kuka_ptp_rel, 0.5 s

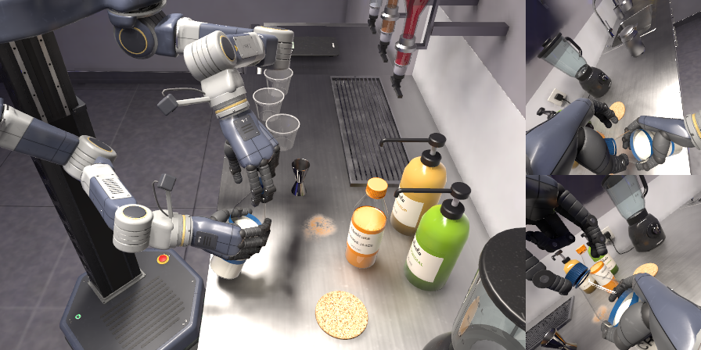R joints -67 44 74 85 28 -66 2, 535 141 109, -7 94 -34, 100 7 0, 31, tips 16 25 122, 21 73 124, 4 68 123, -13 69 121, -27 76 108. L joints 36 86 -69 99 59 -89 49, 541 120 214, 1 2 -100, -99 13 -1, 52, tips 15 -13 124, 24 -80 126, 7 -80 126, -10 -40 66, -21 -39 60. Torso joints 628. Camera 962 -244 749, -54 51 -67, 69 72 0

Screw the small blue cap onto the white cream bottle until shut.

R: PTP_REL {A1 0.02, A2 -0.03, A3 0.02, A4 0.03, A5 0.05, A6 -0.04, A7 -0.01}
R: GRIP(16.5)
R: SET_ring({ring_x 0.0, ring_y 1.1, ring_z 0.0})
L: PTP_REL {A1 -0.20, A2 0.63, A3 0.69, A4 -0.24, A5 0.61, A6 -0.61, A7 -0.18}
L: GRIP(51.5)
